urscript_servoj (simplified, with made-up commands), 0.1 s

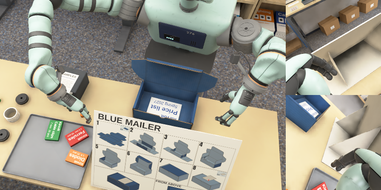R joints 128 79 -119 90 -46 63 91, 577 -250 878, 0 0 -100, 17 99 0, 68, tips 13 -1 104, 17 79 107, 3 80 105. L joints 91 84 -31 118 135 -110 110, 487 200 1034, -18 -39 -90, -97 -8 23, 47, tips 13 -9 104, 17 -69 106, 3 -69 105. Torso joints 109. Base. Camera 938 103 1717, -52 -17 -84, -33 94 2
right: servoj([2.2358, 1.3767, -2.0764, 1.5653, -0.7960, 1.1047, 1.5918])
right: rq_move(40)
right: set_thumb([0.013, -0.001, 0.104])
right: set_index([0.017, 0.079, 0.107])
right: set_middle([0.003, 0.080, 0.105])
left: servoj([1.5910, 1.4737, -0.5448, 2.0572, 2.3591, -1.9119, 1.9200])
left: rq_move(107)
left: set_thumb([0.013, -0.009, 0.104])
left: set_index([0.017, -0.069, 0.106])
left: set_middle([0.003, -0.069, 0.105])
set_torso([0.109])
set_base([0.000, 0.000, 0.0000])

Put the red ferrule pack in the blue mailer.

right: servoj([2.2268, 1.3688, -2.0928, 1.5523, -0.7828, 0.9914, 1.7394])
right: rq_move(65)
right: set_thumb([0.013, 0.006, 0.105])
right: set_index([0.017, 0.080, 0.106])
right: set_middle([0.003, 0.077, 0.105])
left: rq_move(106)
left: set_thumb([0.012, -0.009, 0.104])
